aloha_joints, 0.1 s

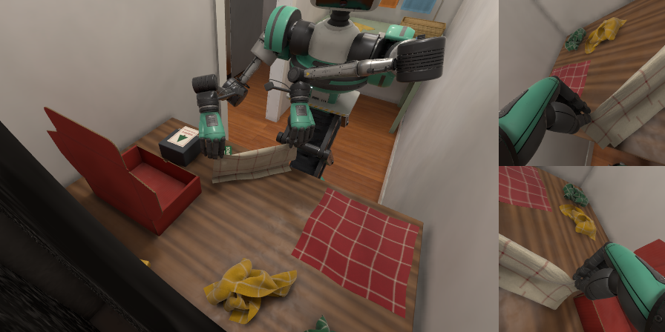R joints 40 22 -13 98 48 -87 -21, 566 -154 152, 6 6 -100, 71 70 9, 0, tips 13 41 124, 22 49 125, 2 48 125, -13 47 122, -28 49 110. L joints 118 15 -112 124 72 -97 142, 386 27 154, 7 4 -100, -82 -57 -8, 0, tips 15 -38 125, 21 -50 126, 3 -46 125, -13 -47 122, -28 -49 109. Torso joints 259. Base. Camera 1042 218 694, -63 -34 -70, -51 86 4
[2.053, 0.263, -1.963, 2.162, 1.252, -1.701, 2.480, 0.00, 0.015, -0.038, 0.125, 0.021, -0.050, 0.126, 0.003, -0.046, 0.125, -0.013, -0.047, 0.122, -0.028, -0.049, 0.109, 0.703, 0.380, -0.226, 1.716, 0.844, -1.515, -0.366, 0.00, 0.013, 0.041, 0.124, 0.022, 0.049, 0.125, 0.002, 0.048, 0.125, -0.013, 0.047, 0.122, -0.028, 0.049, 0.110, 0.259, 0.000, 0.000, 0.000]

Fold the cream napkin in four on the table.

[2.050, 0.266, -1.968, 2.161, 1.245, -1.697, 2.479, 0.00, 0.019, -0.073, 0.107, 0.019, -0.031, 0.116, 0.005, -0.037, 0.120, -0.013, -0.048, 0.122, -0.027, -0.050, 0.109, 0.700, 0.378, -0.228, 1.715, 0.841, -1.508, -0.366, 0.00, 0.019, 0.072, 0.107, 0.018, 0.029, 0.115, 0.005, 0.039, 0.120, -0.013, 0.047, 0.122, -0.027, 0.049, 0.110, 0.259, 0.000, 0.000, 0.000]
